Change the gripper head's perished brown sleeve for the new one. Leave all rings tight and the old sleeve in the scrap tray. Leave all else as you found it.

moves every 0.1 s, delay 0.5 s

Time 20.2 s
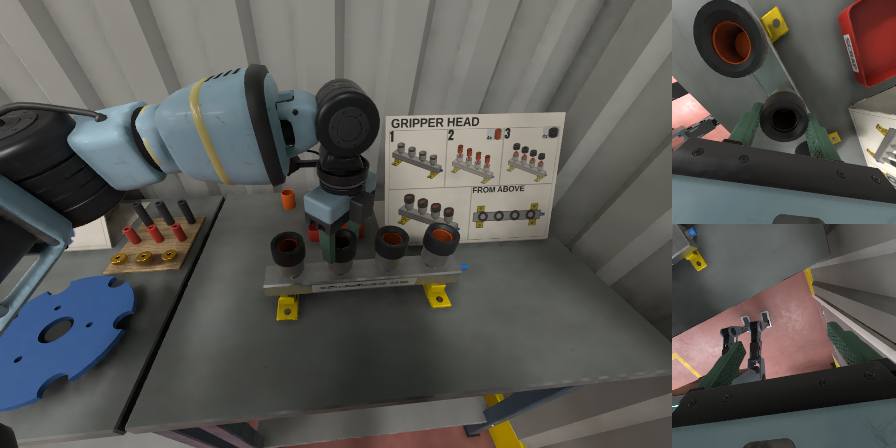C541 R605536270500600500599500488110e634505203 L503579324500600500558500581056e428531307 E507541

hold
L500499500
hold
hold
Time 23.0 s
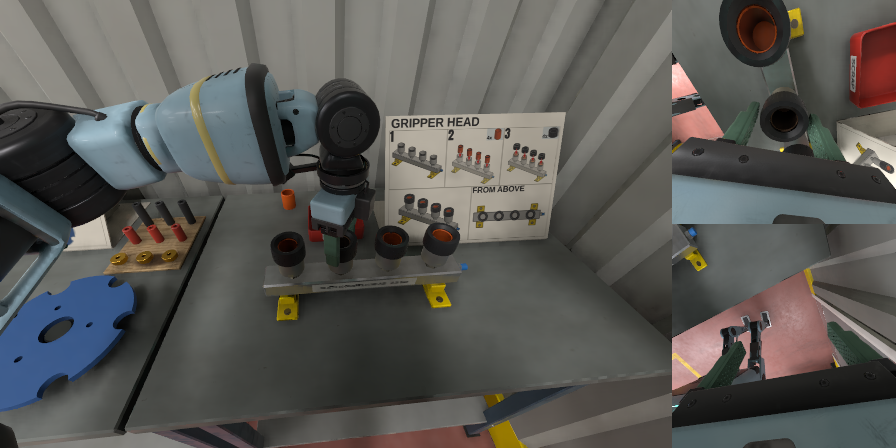C541 R605536270500600500599500488110e634505203 L503579324500600500539500592070e428531307 E507541

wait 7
L500500500500506500500
L500500500500518500500
L499500500500527500500
L499500500500530500500
L500500501500531500500
L500500500500530500500
L500500500500530500500
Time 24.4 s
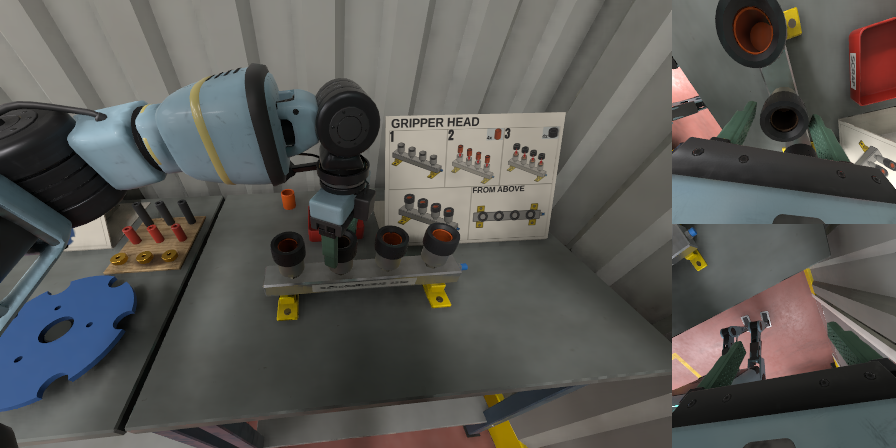C541 R605536270500600500599500488110e634505203 L503579324500600500546500589071e428531307 E507541

L500500500500531500500
L500500501500531500500
L500500500500531500500
L500500500500530500500
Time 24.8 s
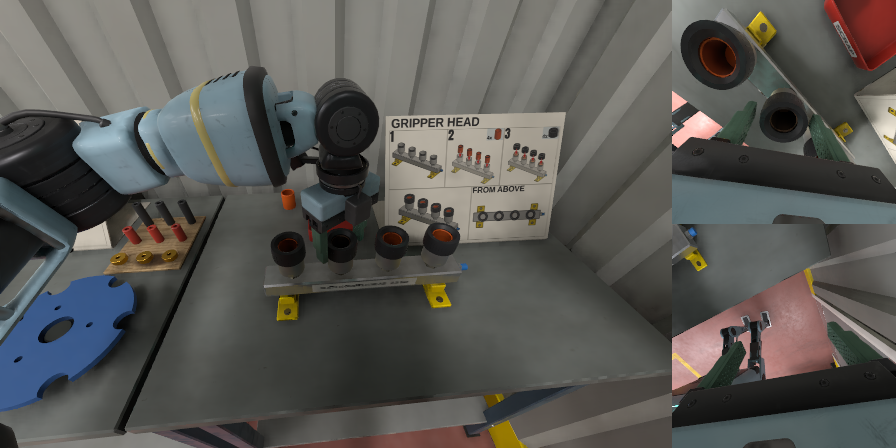C541 R605536270500600500599500488110e634505203 L503579324500600500580500560071e428533307 E507541

L500500500500530500500
L500500500500531500500
L500500500500530500500
L500500499500531500500
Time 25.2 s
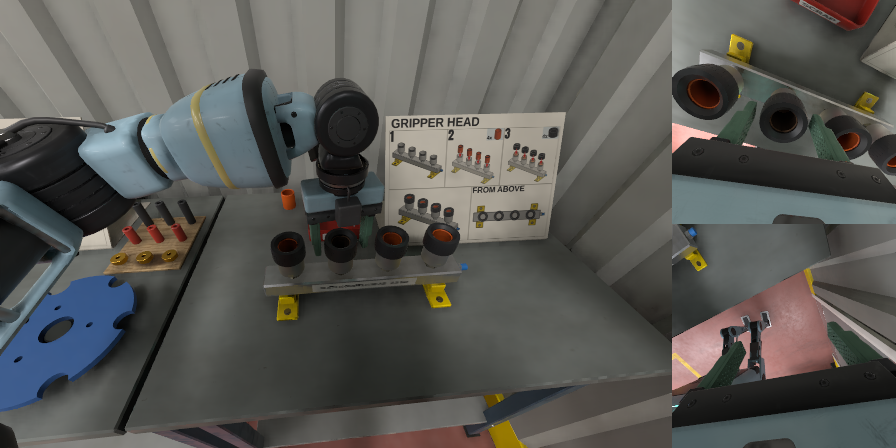C541 R605536270500600500599500488110e634505203 L503579324500600500599500517071e428535307 E507541

L500500499500531500500
L500500500500531500500
L500500501500530500500
L500500501500530500500
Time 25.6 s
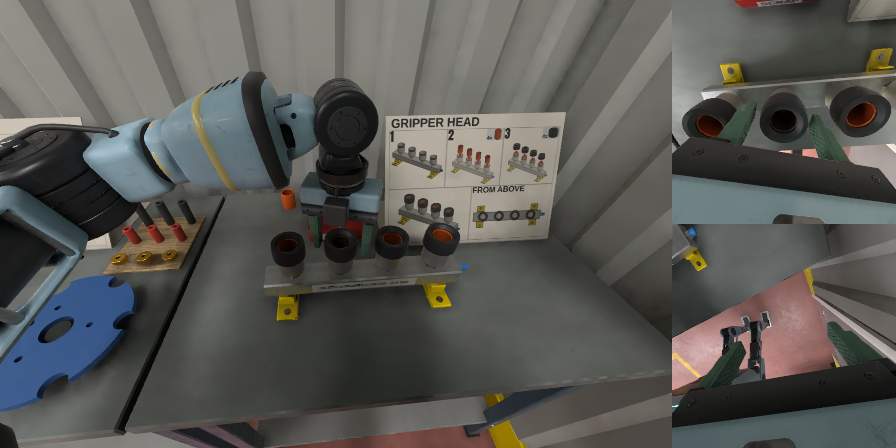C541 R605536270500600500599500488110e634505203 L503579324501600500596499471071e428537307 E507541

L500500500500531500500
L500500500501531500500
L500500500501530500500
L500501500500530500500
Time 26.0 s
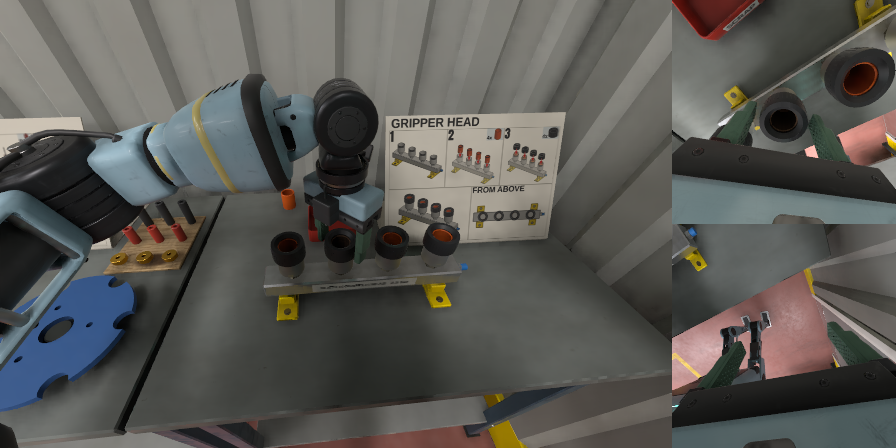C541 R605536270500600500599500488110e634505203 L503579324501600500573499431071e429538308 E507541

L500501499500530501500
L500500500500531501500
L500499500500531500500
L500500500500531500500
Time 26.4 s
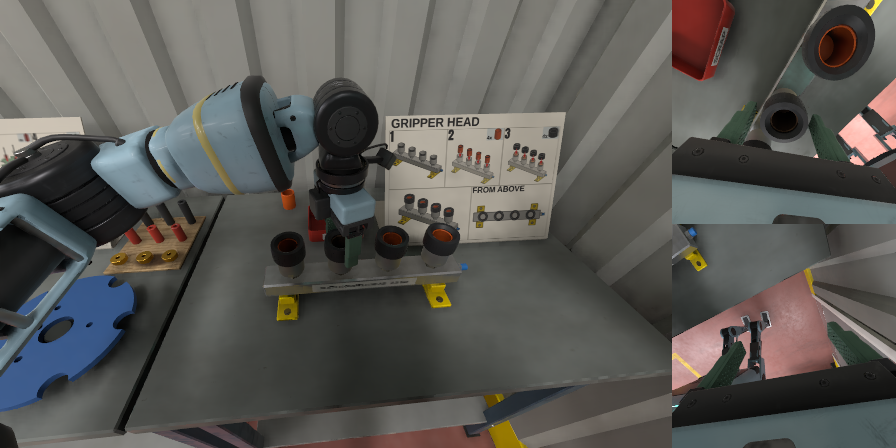C541 R605536270500600500599500488110e634505203 L503579324500600500534500406071e429540308 E507541

L500500500500524500500
L500500501500512500500
hold
L500500500500500500500
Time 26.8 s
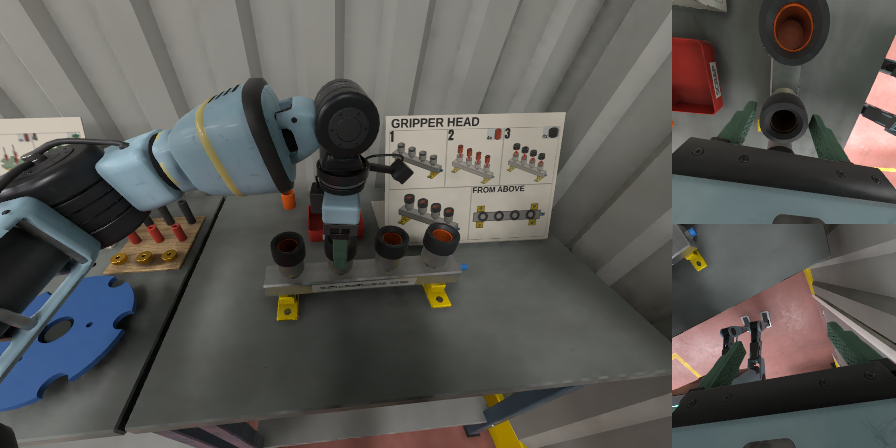C541 R605536270500600500599500488110e634505203 L503579324500600500488500401071e429541308 E507541

hold
hold
hold
hold
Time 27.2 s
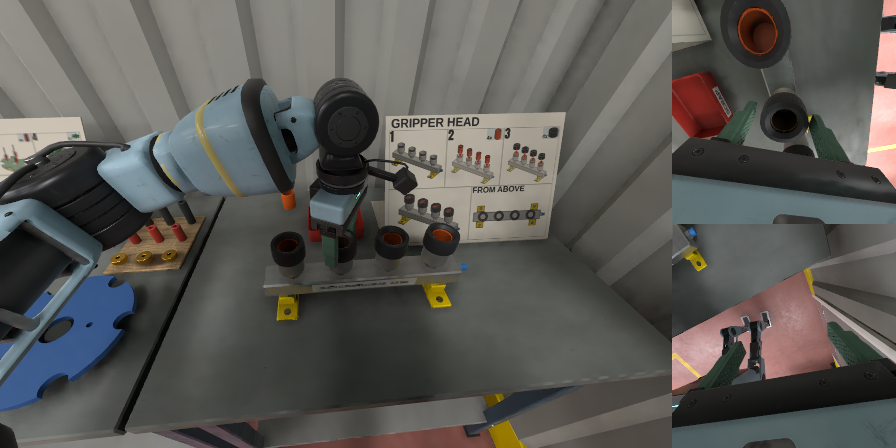C541 R605536270500600500599500488110e634505203 L503579324500600500461500408071e429542308 E507541

L500500500500500500492
hold
L500500500500500500492
L500500500500500500492
hold
L500500500500500500492
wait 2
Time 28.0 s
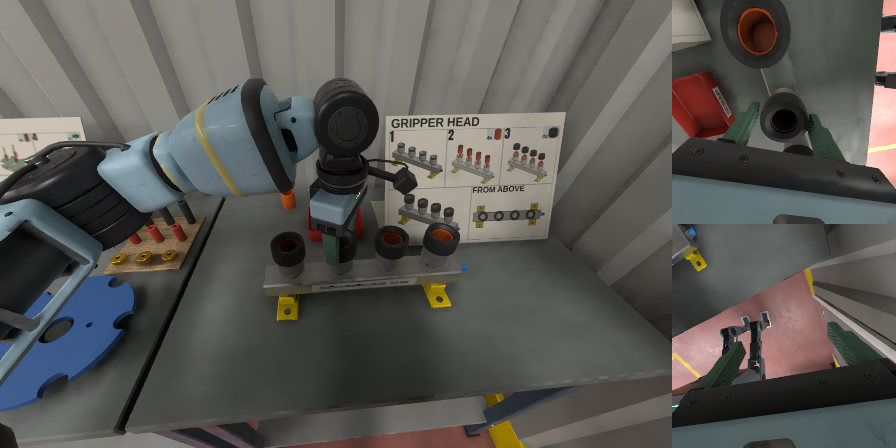C541 R605536270500600500599500488110e634505203 L503579324500600500461500408064e429542308 E507541

hold
hold
hold
hold
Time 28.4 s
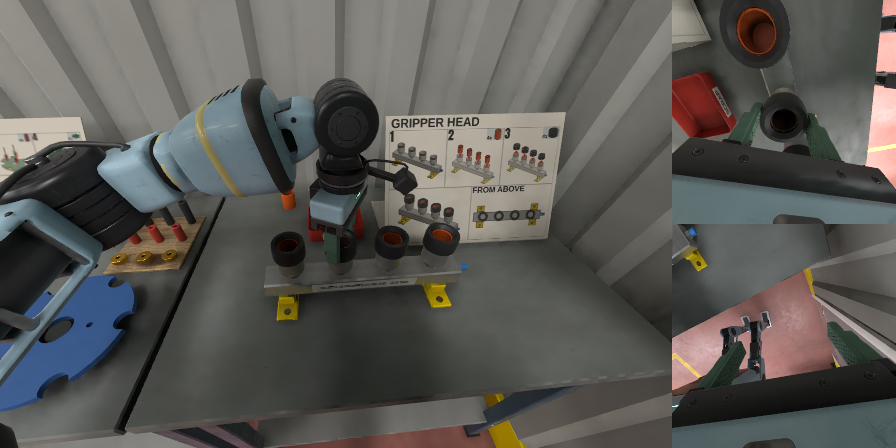C541 R605536270500600500599500488110e634505203 L503579324500600500461500408056e430542308 E507541

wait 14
L500500500500493500500
L500500500500477500500
L500500500500465500500
L500500500500461500500
L500500500500460500500
L500500500500460500500
L500500500500460500500
L500500500500461500500
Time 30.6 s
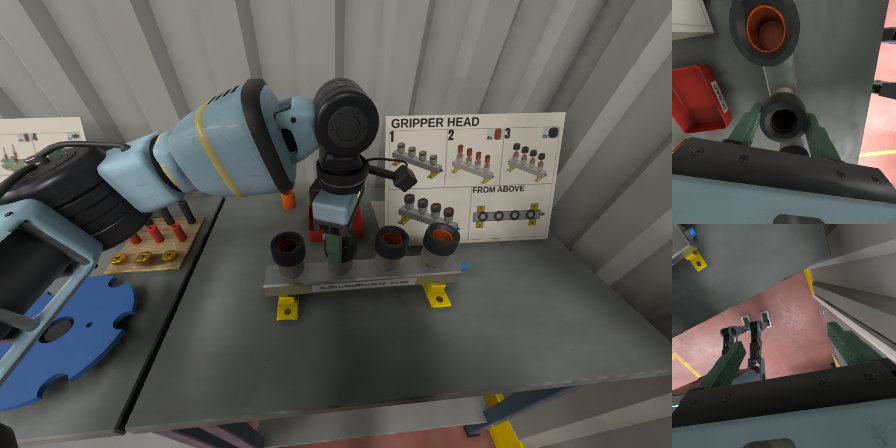C541 R605536270500600500599500488110e634505203 L503579324500600500476500403056e430542308 E507541

L500500500500461500500
L500500500500460500500
L500500500500461500500
L500500500500461500500
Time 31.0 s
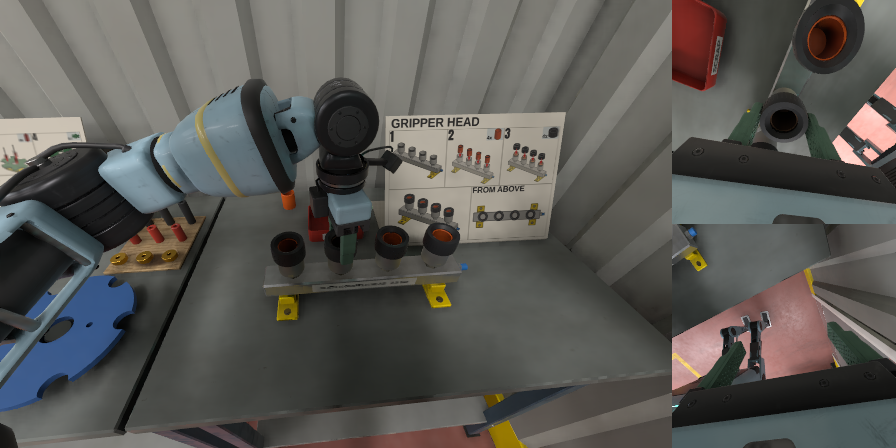C541 R605536270500600500599500488110e634505203 L503579324500600500534500406056e430542308 E507541

L500500500500461500500
L500500500500460500500
L500500500500460500500
L500501500500461500500
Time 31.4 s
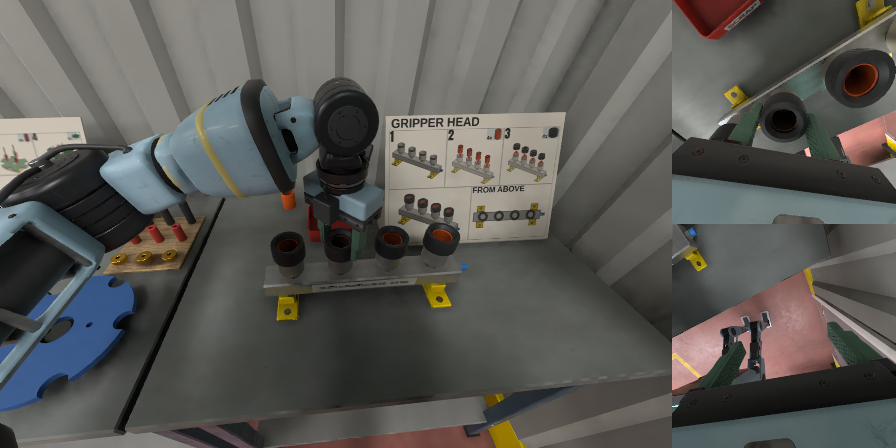C541 R605536270500600500599500488110e634505203 L503579324500600500581500442056e430543308 E507541

L500501500500461500500
L500501500500461500500
L500500500500460500500
L500500500500460500500
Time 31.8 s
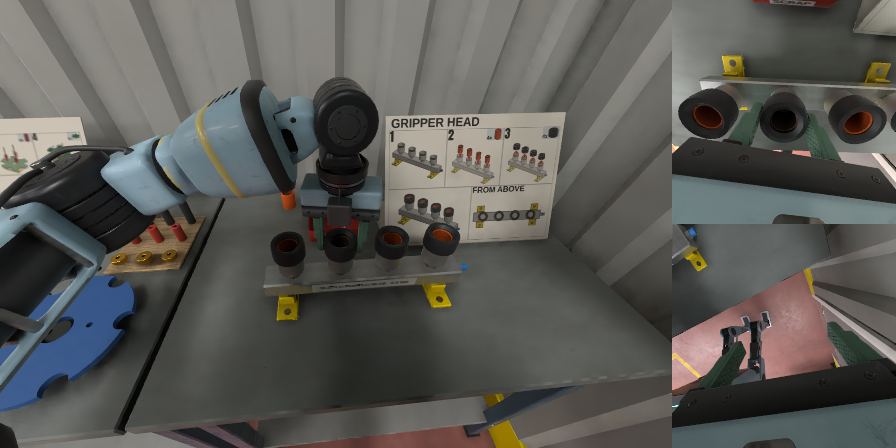C541 R605536270500600500599500488110e634505203 L503579324500600500600500498056e430543308 E507541

L500500500500460500500
L500500500500468500500
L500500500500483500500
hold
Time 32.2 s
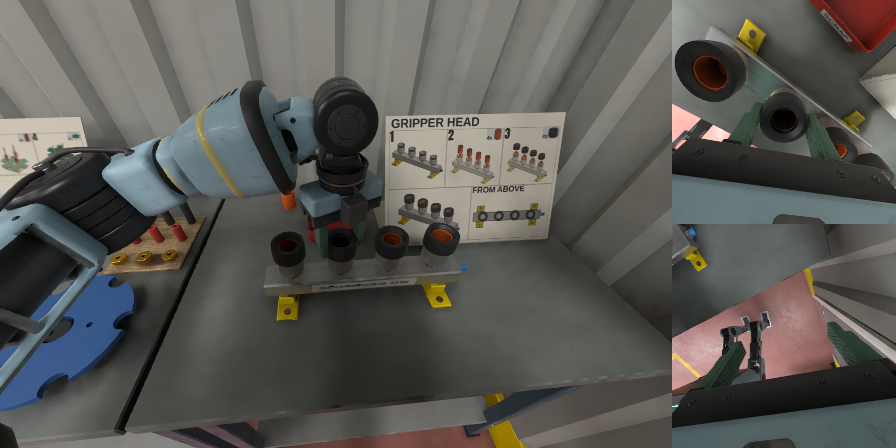C541 R605536270500600500599500488110e634505203 L503579324500600500584500554056e430543308 E507541

hold
hold
hold
L500499500e499495500
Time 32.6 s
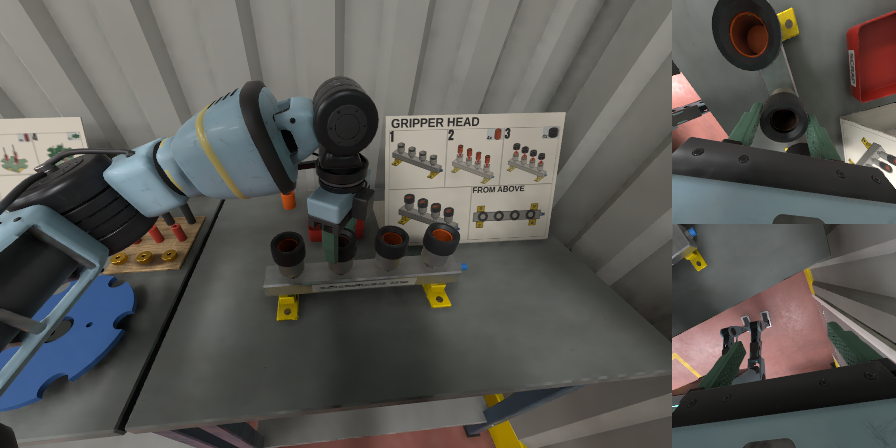C541 R605536270500600500599500488110e634505203 L503579324500600500543500590056e430544308 E507541

hold
L500498500e499494499
R500500500 L500500500e500501500
hold
hold
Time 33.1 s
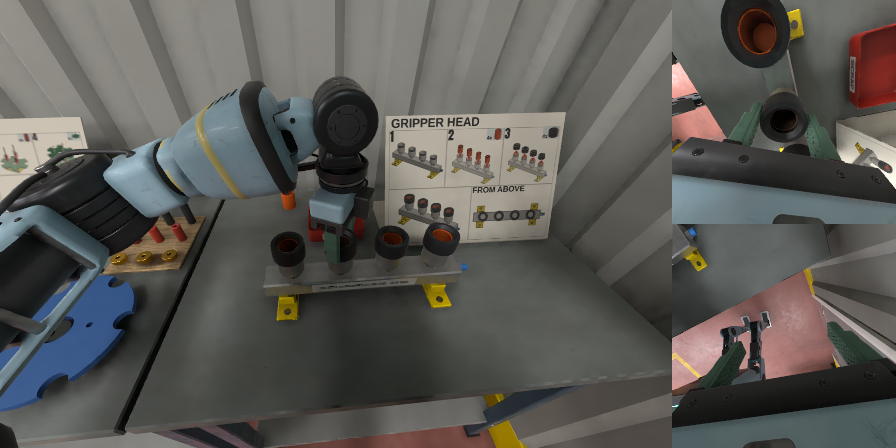C541 R605536270500600500599500488110e634505203 L503579324500600500539500592056e430544308 E507541

hold
hold
hold
hold
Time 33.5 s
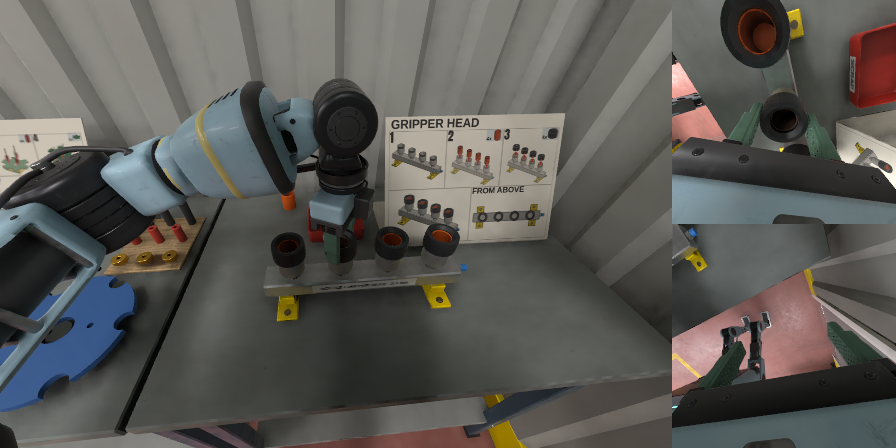C541 R605536270500600500599500488110e634506203 L503579324500600500539500592056e430543308 E507541

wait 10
L500500500500500500515
hold
hold
hold
hold
hold
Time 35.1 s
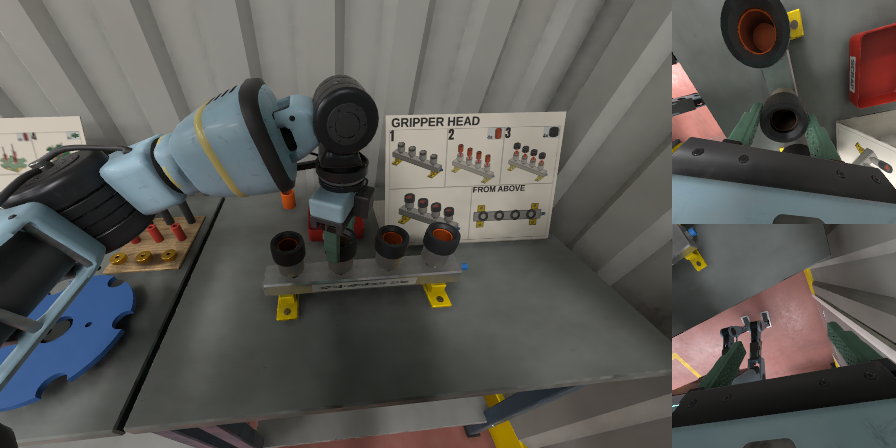C541 R605536270500600500599500488110e634505203 L503578324500600500539500592056e430543308 E507541

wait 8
L500500500500506500500
L500500500500518500500
L500500500500527500500
L500500500500531500500
L500500500500531500500
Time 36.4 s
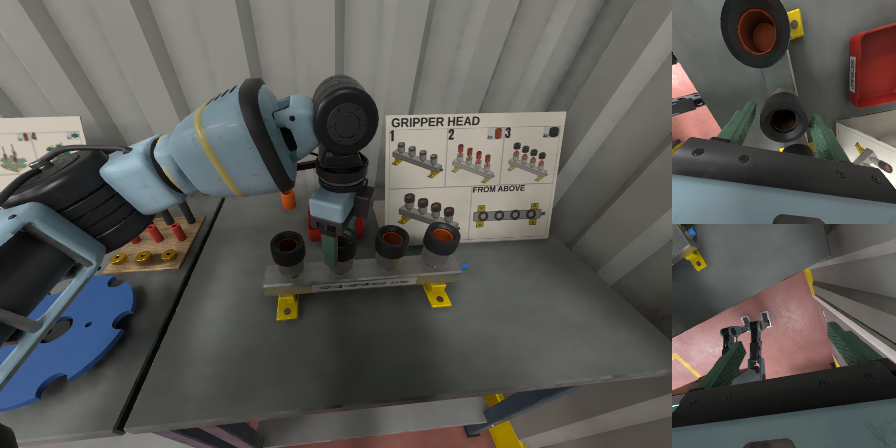C541 R605536270500600500599500488110e634505203 L503578324500600500539500592071e430543308 E507541

L500500500500530500500
L500500500500530500500
L500500500500531500500
L500500500500531500500
